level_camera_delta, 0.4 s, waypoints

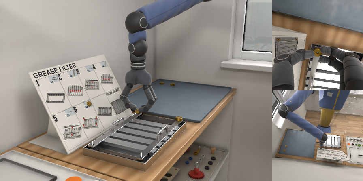R 6 436 1218, 0 100 0, 94 0 -35, 15, tips 0 -21 159, 15 16 160, -15 16 160. Base. Camera 488, 0 28 96, 100 1 0

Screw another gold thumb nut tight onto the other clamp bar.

R499499501500591501485t500508496i500496499m500492495 B500500500
